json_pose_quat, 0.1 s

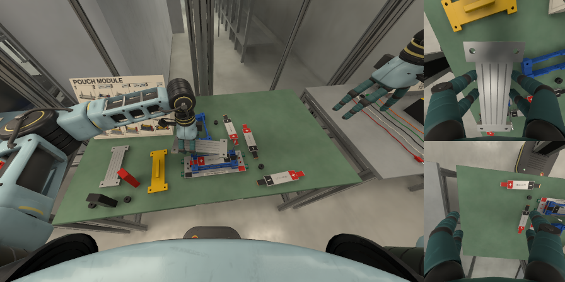R 449 -440 340, 0 0 -100, -25 97 0, 112, tips 19 -66 131, 19 66 131, -19 66 131, -19 -66 131. L 430 80 171, 0 1 -100, 100 -9 0, 50, tips 19 33 131, 19 -34 131, -19 -34 131, -19 33 131. Base. Head 0 54. Camera 127 -1 620, 58 0 -81, 0 -100 0
{"right": {"position": [0.449, -0.440, 0.340], "rotation": [0.000, -0.125, 0.992, -0.001], "gripper": 0.112, "thumb": [0.019, -0.066, 0.131], "index": [0.019, 0.066, 0.131], "middle": [-0.019, 0.066, 0.131], "ring": [-0.019, -0.066, 0.131]}, "left": {"position": [0.430, 0.080, 0.171], "rotation": [0.003, -0.737, -0.676, -0.002], "gripper": 0.050, "thumb": [0.019, 0.033, 0.131], "index": [0.019, -0.034, 0.131], "middle": [-0.019, -0.034, 0.131], "ring": [-0.019, 0.033, 0.131]}, "base": [0.000, 0.000, 0.000], "head": [0.002, 0.950]}

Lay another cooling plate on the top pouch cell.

{"left": {"position": [0.428, 0.039, 0.174], "rotation": [0.002, -0.686, -0.727, 0.000], "gripper": 0.035, "thumb": [0.019, 0.020, 0.128], "index": [0.019, -0.013, 0.126], "middle": [-0.019, -0.013, 0.126], "ring": [-0.019, 0.013, 0.126]}}
